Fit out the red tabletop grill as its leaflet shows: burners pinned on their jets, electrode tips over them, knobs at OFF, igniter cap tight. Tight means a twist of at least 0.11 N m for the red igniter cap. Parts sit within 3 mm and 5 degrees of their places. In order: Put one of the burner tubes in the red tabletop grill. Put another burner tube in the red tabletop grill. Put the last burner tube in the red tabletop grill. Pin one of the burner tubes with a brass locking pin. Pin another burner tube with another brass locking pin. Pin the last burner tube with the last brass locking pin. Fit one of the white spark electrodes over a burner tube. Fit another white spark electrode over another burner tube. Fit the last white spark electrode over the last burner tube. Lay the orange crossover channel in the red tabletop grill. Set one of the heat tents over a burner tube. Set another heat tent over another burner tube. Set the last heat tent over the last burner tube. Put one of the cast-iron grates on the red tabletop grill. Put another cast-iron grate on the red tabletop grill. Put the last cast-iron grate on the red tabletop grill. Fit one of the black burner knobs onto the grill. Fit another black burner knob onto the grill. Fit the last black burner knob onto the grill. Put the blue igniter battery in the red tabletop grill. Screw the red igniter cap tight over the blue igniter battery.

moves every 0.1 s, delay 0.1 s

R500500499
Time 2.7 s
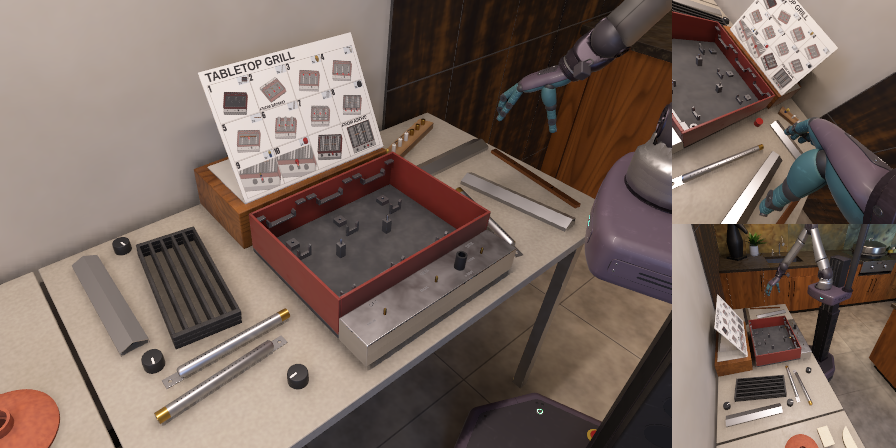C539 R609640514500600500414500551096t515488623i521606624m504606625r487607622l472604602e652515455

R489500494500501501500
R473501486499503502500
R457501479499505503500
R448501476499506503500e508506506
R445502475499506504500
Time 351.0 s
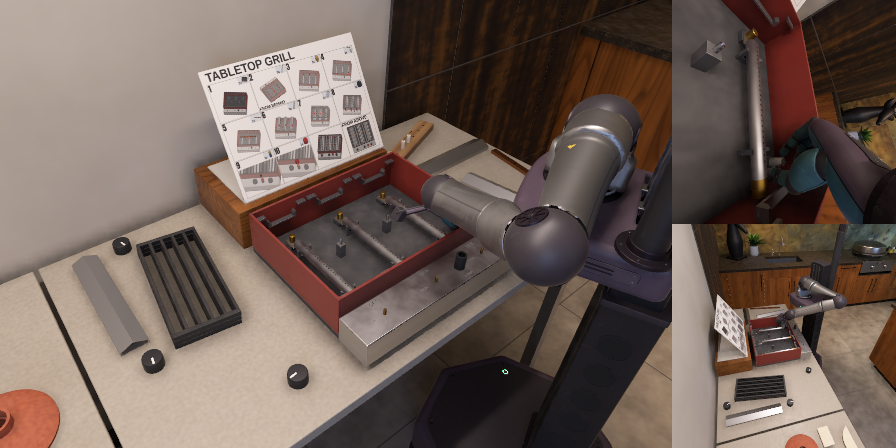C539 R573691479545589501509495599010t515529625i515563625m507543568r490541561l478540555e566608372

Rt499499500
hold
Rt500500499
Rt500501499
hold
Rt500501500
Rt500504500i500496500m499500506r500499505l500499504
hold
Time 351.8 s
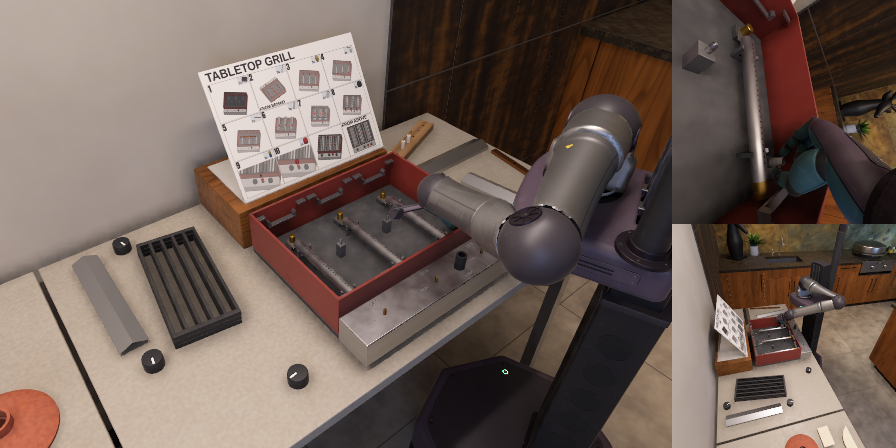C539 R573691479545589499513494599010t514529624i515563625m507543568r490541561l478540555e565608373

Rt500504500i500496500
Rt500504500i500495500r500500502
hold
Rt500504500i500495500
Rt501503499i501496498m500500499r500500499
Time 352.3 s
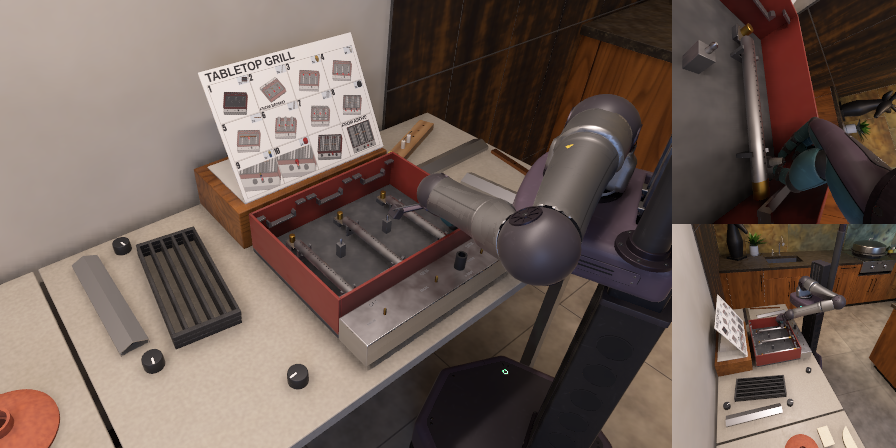C539 R573691479545589499513494599003t515533624i516558626m506543574r490540566l478539559e565608373

Rt501504499i501495498m501500497r500500497l501501498
Rt501507499i501493498
Rm500500497r500500497l501500497
Rt500507498m500500497r500500497l500500498
Rt500506498m500500497l500500498
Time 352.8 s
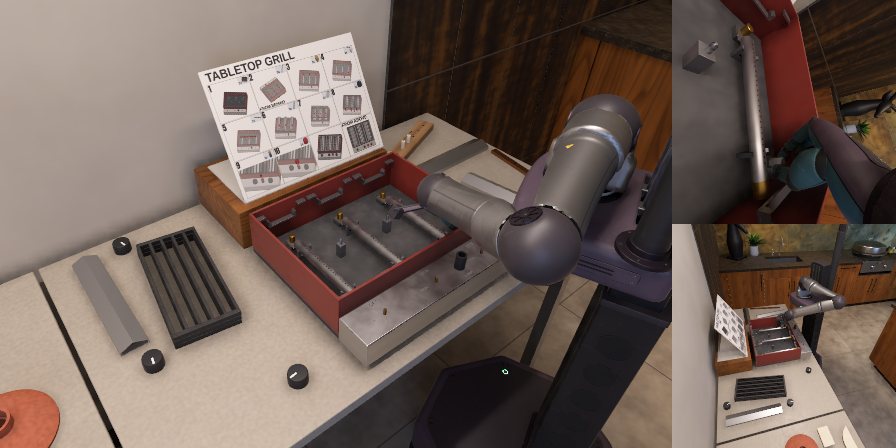C539 R573691479545589499513494599001t515534625i516557626m507543571r490540563l479540557e565608373

hold
Rm500500498r500501498l500501498
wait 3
R501501500
R501502500
hold
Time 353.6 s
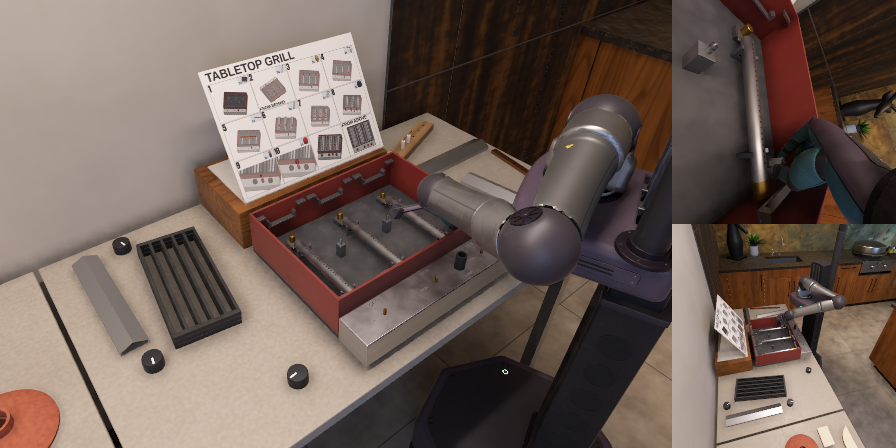C539 R573691479545589499513494599001t515534624i516557626m507544568r490541560l479541554e565608373

R500502501
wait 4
Rt501503499i501497499
Rt500501500i500501500
Rt500498500i500502500
Rt500496500i499504500
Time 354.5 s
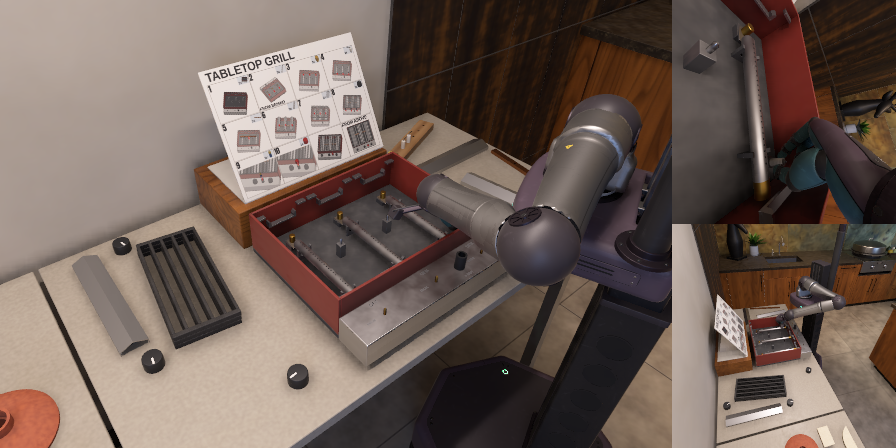C539 R573691479545589499513494599003t514534625i516558626m507544568r490541560l479541554e565609373

Rt501494500i499507500m500500502r500500502l500500501
Rr500500503l500498503
R501500500t501499500i500503500m500501503r500500503
Rt500501500i500500499m500500502r500500503l500499504
Rm500500502l500500502
Rm500500502r500500502
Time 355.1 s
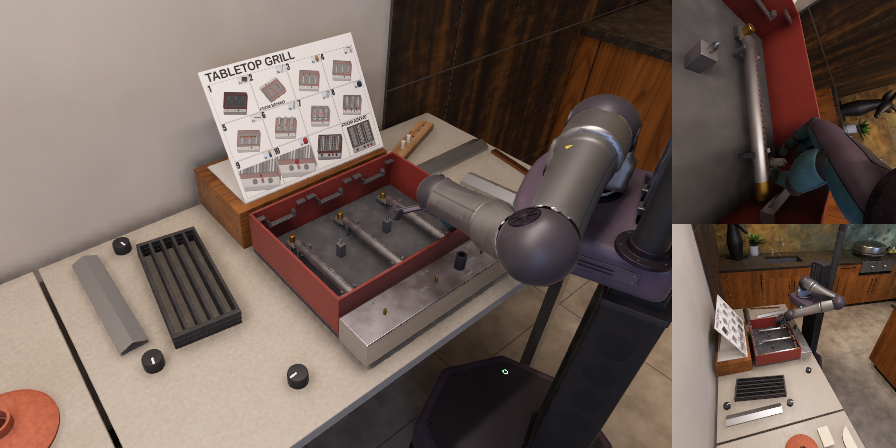C539 R573692479545589499513494599010t515529625i515564626m507544571r490541563l478539558e565609373

Rm500500502r500500502l501500501
Rm500500502
hold
Rm500500502
R501499501
R500495501
R499491500t500499500i500501500
R498487500
R498486500
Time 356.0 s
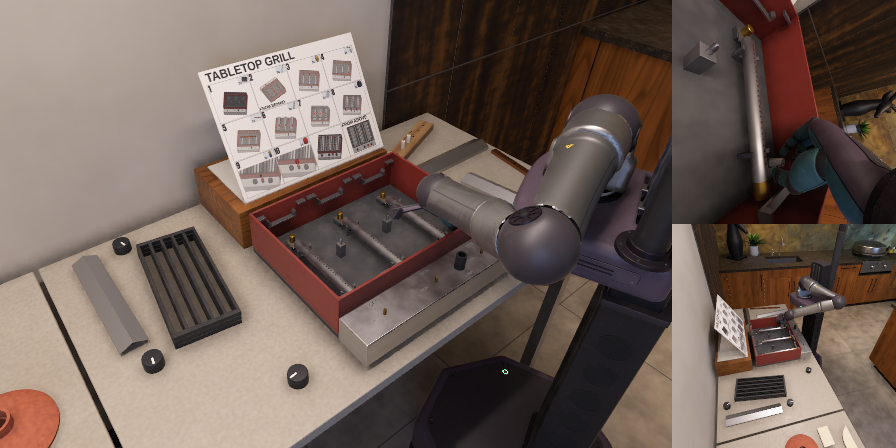C539 R572690479545589499513495599010t515529625i515564625m507544575r490541566l479539559e565607373

R498487500
R499490500
R500493501
hold
hold
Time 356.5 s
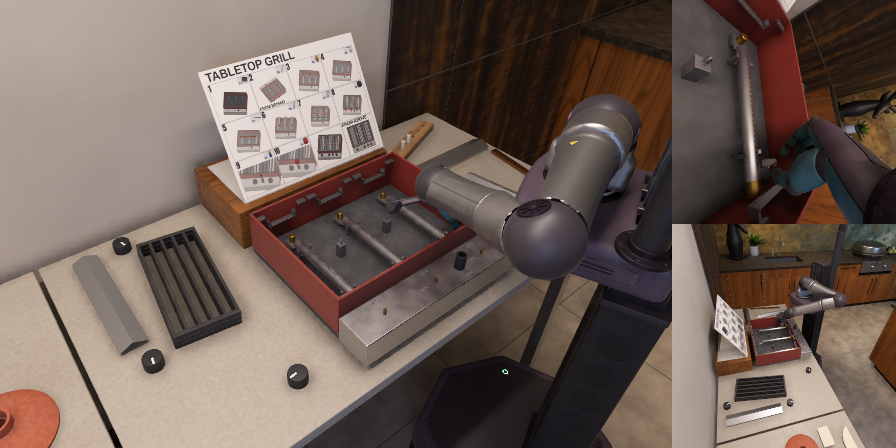C539 R572686479545589499513495599011t515528625i515565625m507544575r490541566l479539559e566605372

hold
hold
R501497500e502500499
R501491500e503495498
R501483500e502485499
R501474501e501475499
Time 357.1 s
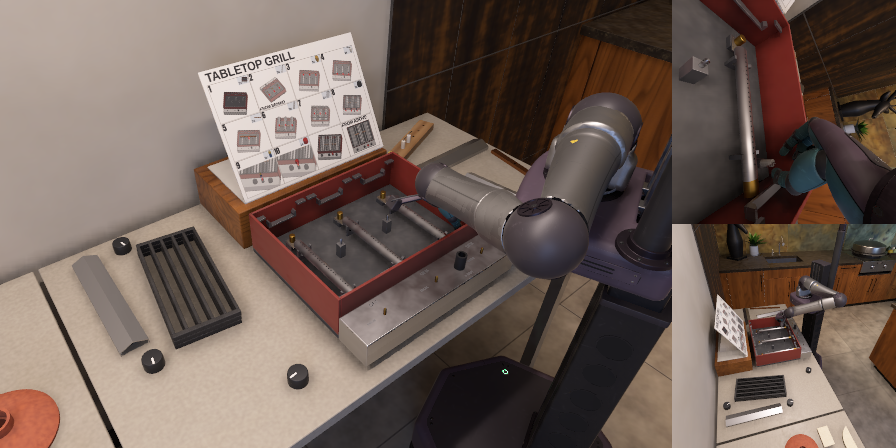C539 R572684479545589499513494599011t515528625i515565625m507544575r490541566l479539559e566603372

R500467501e501468499
R501467501e501468499
R501467501e501469498
R501469500e501470498
R501473501e500472499
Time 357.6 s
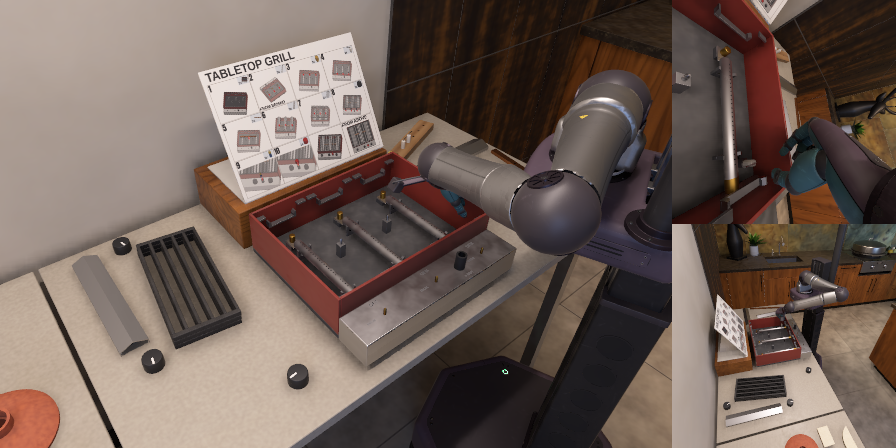C539 R572673479545589499513494599011t515528625i515565625m507544575r490541566l479539559e566593372

R501481501e499478500
R501490501
hold
hold
hold
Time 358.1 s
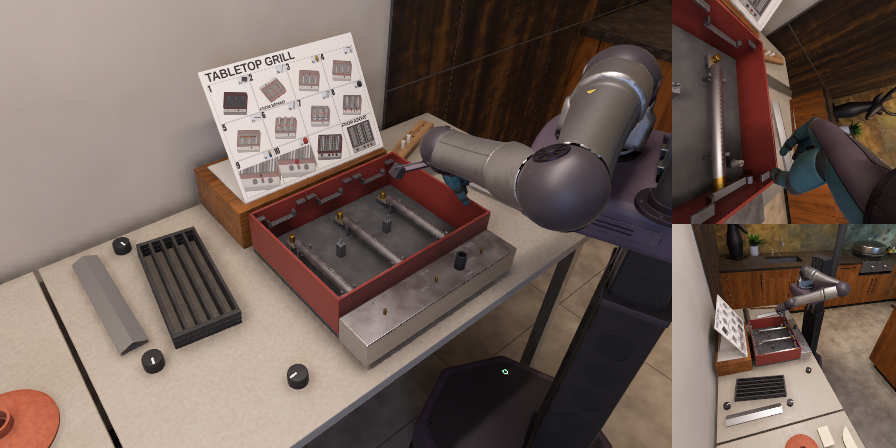C539 R572666479545589499513494599011t515528625i515565625m507544575r490541566l479539559e566585372

R498494511499500504500t500498500i499502500
R496489521498500507500t500497500i499504500
R494485530497500510500i500503500
R494485534496499510500
R497489540498499510500e458469544
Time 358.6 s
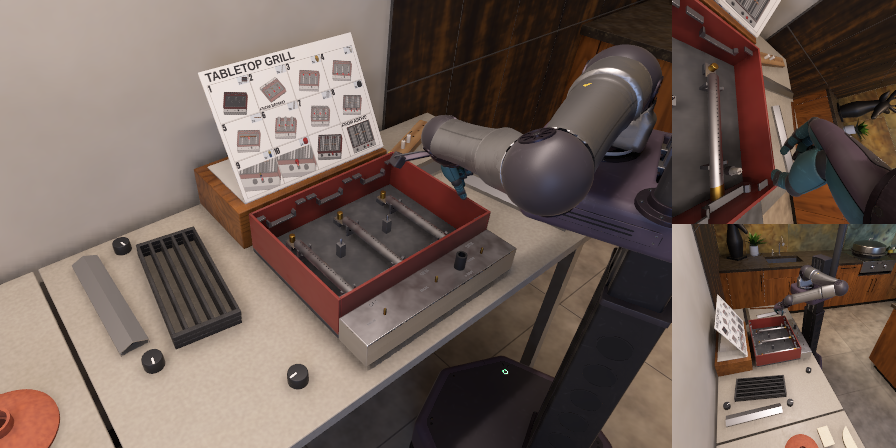C539 R570663483540592497513497599015t515526625i515568625m507544575r490541566l479539559e560581377

R500495546499498510500e454470555
R502499551501498510500e454469565
R503501552501498509500e457463576
R503501553501498509500e463460584
R503501554501498509500e470471581
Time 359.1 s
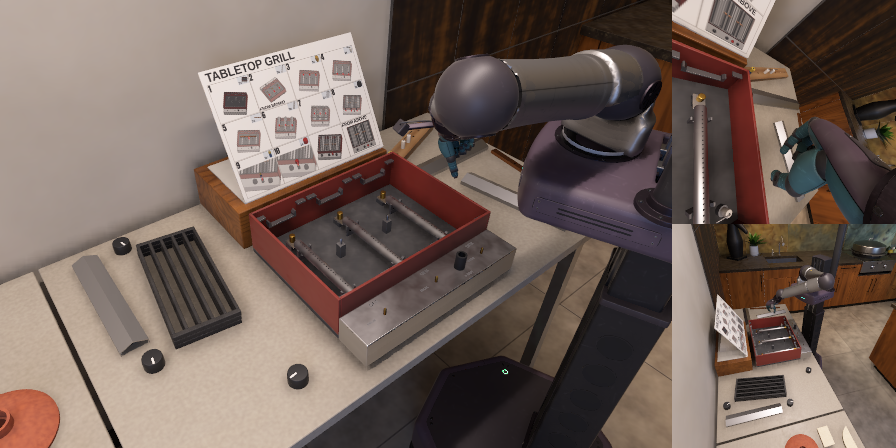C539 R569661501527596496511501599016t515525625i515568625m507544575r490541566l479539559e541567400

R505501555502498509500e474499566
R506502554502498509500
R505502554502497509500
R502501554502497509500
R502501554502497509500
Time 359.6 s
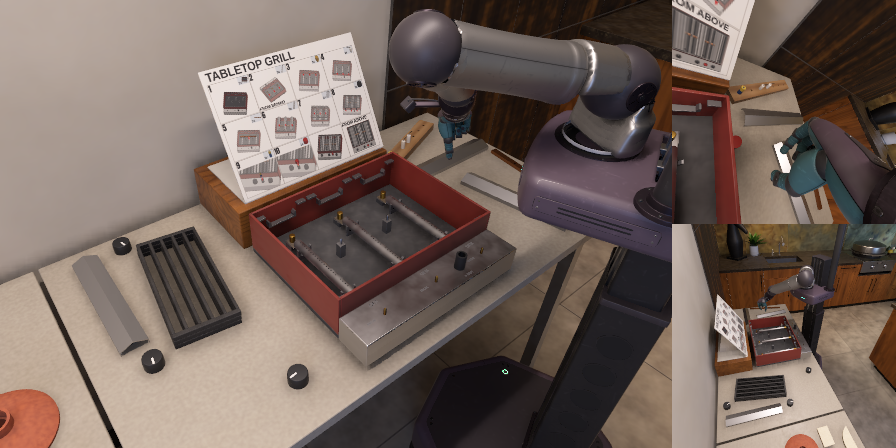C539 R569663525514599498508501600016t515525625i515568625m507544575r490541566l479539559e529570430

R502501553501497509500
R503501553501497509500
R502502552501498509500
R499506550501498508500
R494512548501499506500
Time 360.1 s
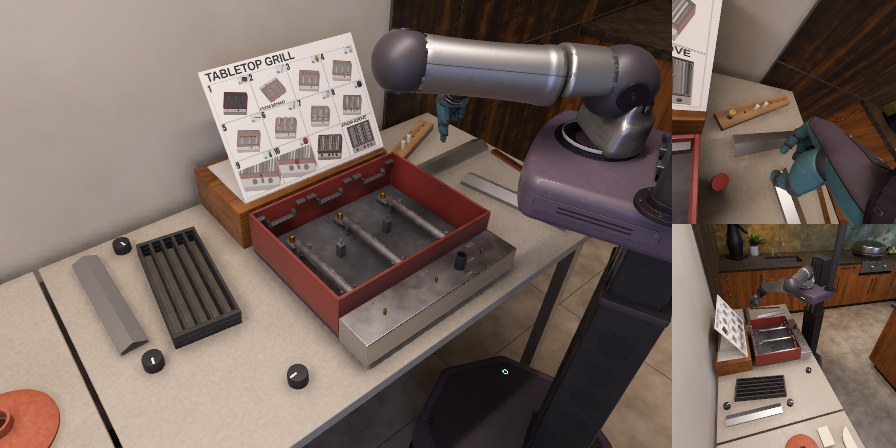C539 R569664546502600499505501600016t515525625i515568625m507544575r490541566l479539559e527579452

R491516546501499504500
R488518545
R488517545500500503500
R487517546500500503500
R488517545500499503500
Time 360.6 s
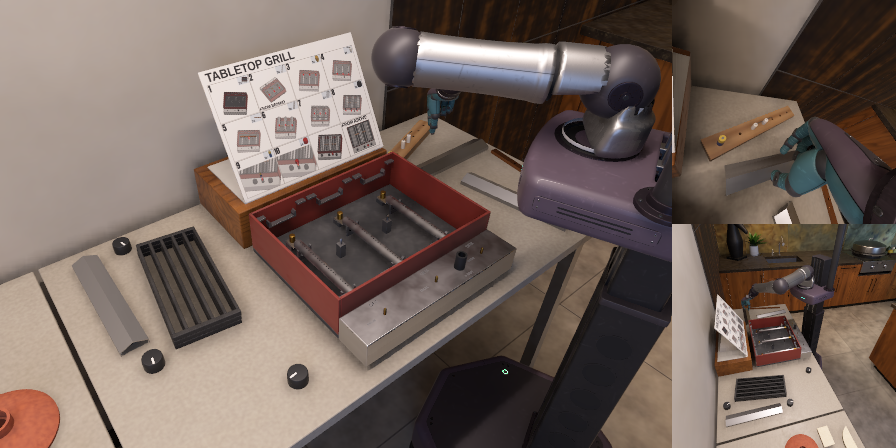C539 R565669563498600500503500600016t515525625i515568625m507544575r490541566l479539559e529583465

R488517544501499503500e511516534
R488517543501499503500e513517535
R488517542e514517533
R487518532e511515524
R487521519
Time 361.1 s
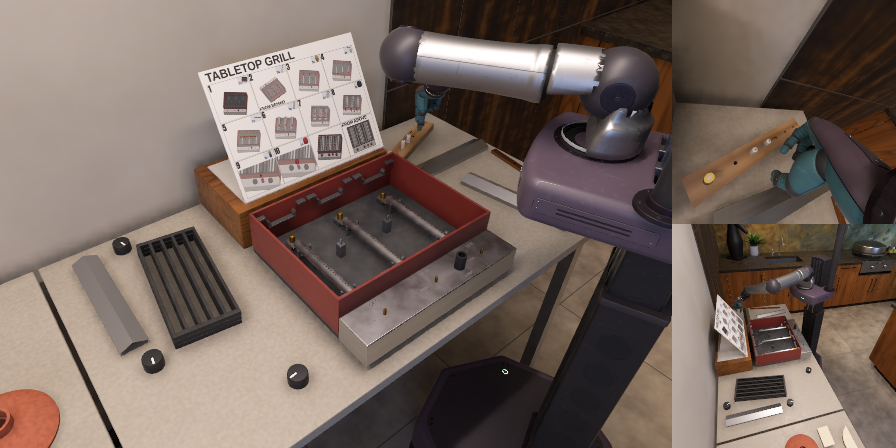C539 R560676581494600500502501600016t515525625i515568625m507544575r490541566l479539559e534589480

R486524508
R486523503
R488520501
R490517501
R494510501
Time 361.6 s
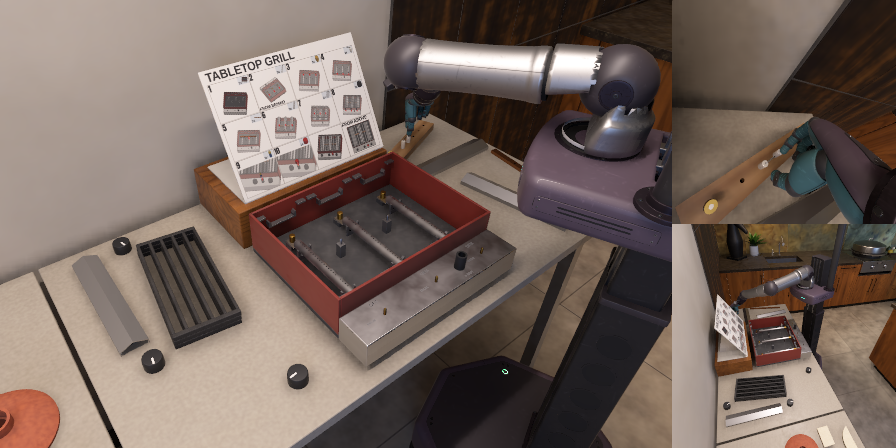C539 R554686587493600500502500600016t515525625i515568625m507544575r490541566l479539559e536594484

R496506501
hold
hold
hold
hold
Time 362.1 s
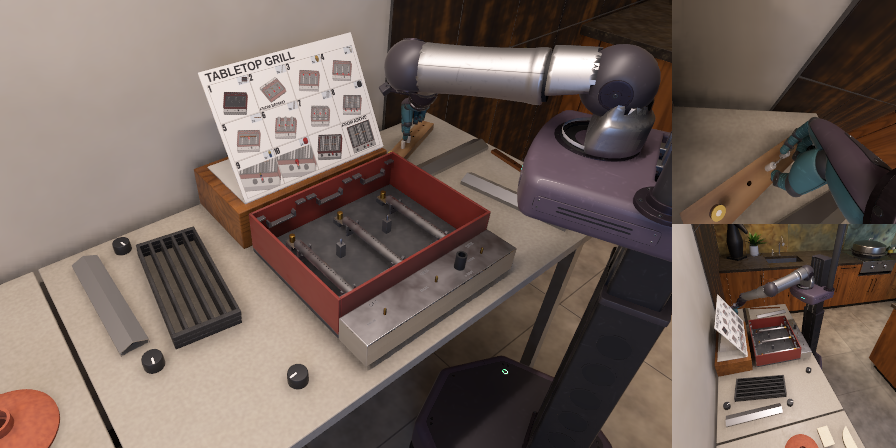C539 R552689587493600500502500600016t515525625i515568625m507544575r490541566l479539559e536596484

hold
hold
R501499498
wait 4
R501501500
R500504500
R500506499
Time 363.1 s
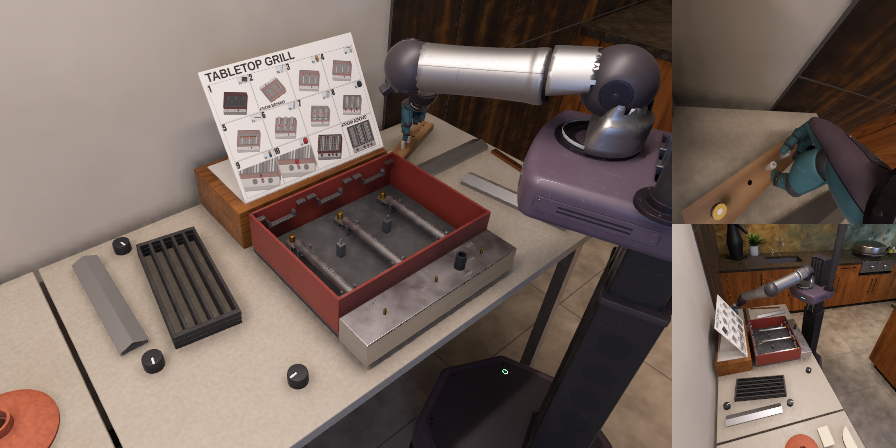C539 R552689587493600500502500600016t515525625i515568625m507544575r490541566l479539559e536596484

R501507499
R501507499
R501507500500500501500
R501507500
R501507500
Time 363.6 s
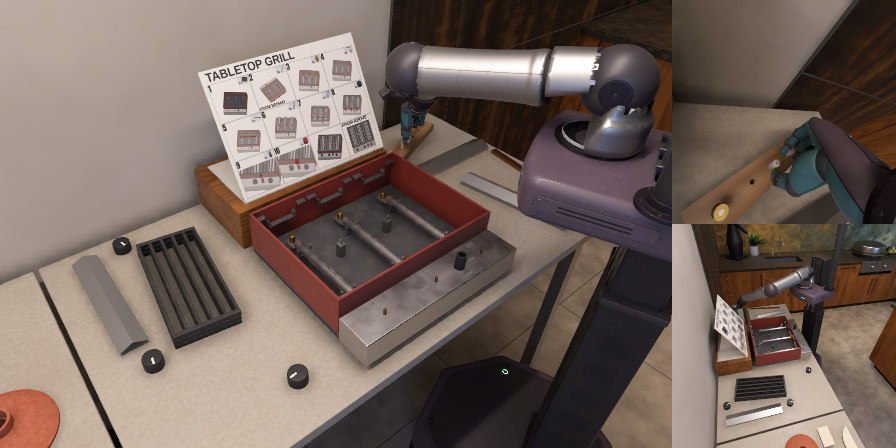C539 R552692587493600500502500600016t515525625i515568625m507544575r490541566l479539559e537597485

R501507499
R500506499
R500505499
R500504500
R501502500
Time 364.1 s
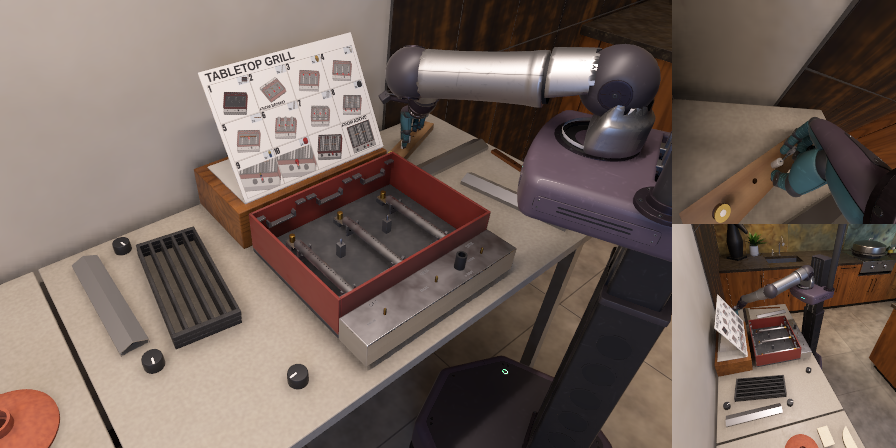C539 R552694587493600500502500600016t515525625i515568625m507544575r490541566l479539559e537599485

R501501500
hold
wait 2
Rt501507500i500496500
hold
Rt500506500i500496500
